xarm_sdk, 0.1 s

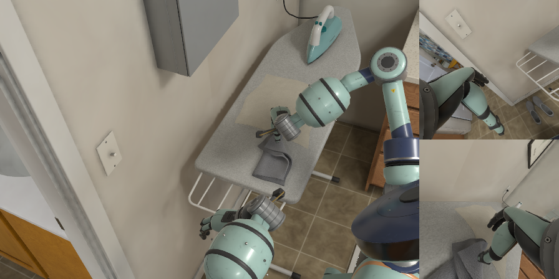R 493 -440 953, 11 -22 -97, 44 -86 25, 65, tips 15 6 125, 21 87 126, 4 87 126, -13 88 122. L 426 52 1062, 0 0 -100, -100 0 0, 96, tips 15 12 123, 21 -106 124, 4 -106 125, -13 -107 122. Camera 117 577 2097, 36 -57 -74, -89 -45 -8
right.set_servo_cartesian([492.6, -440.0, 952.7, 165.5, 0.1, 27.0])
right.set_gripper_position(580)
right.move_thumb(15.0, 6.4, 124.7)
right.move_index(21.4, 87.2, 125.8)
right.move_middle(4.1, 86.5, 125.6)
right.move_ring(-12.8, 87.8, 122.0)
left.set_servo_cartesian([425.9, 52.0, 1062.1, -180.0, 0.1, -90.0])
left.set_gripper_position(850)
left.move_thumb(15.0, 12.0, 123.1)
left.move_index(21.1, -105.6, 124.2)
left.move_middle(4.0, -106.2, 125.3)
left.move_ring(-12.6, -106.9, 121.5)

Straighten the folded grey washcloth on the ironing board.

right.set_servo_cartesian([496.5, -436.6, 958.4, 167.7, 0.7, 35.7])
right.set_gripper_position(421)
right.move_thumb(15.0, 16.4, 124.7)
right.move_index(21.4, 77.2, 125.8)
right.move_middle(4.1, 76.1, 125.6)
right.move_ring(-12.8, 76.9, 122.0)
left.set_servo_cartesian([426.3, 52.2, 1061.2, -180.0, 0.1, -90.0])
